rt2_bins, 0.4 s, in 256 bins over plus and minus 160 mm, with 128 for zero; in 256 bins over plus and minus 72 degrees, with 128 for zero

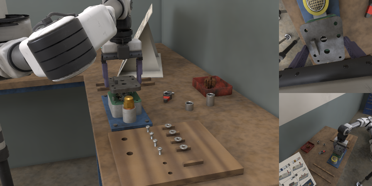R 541 3 101, 0 0 -100, 100 -1 0, 88. Base. Camera 400 -822 383, 21 91 -36, 97 -24 -3

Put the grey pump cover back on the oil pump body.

0 128 128 123 128 128 128 75 128 128 128
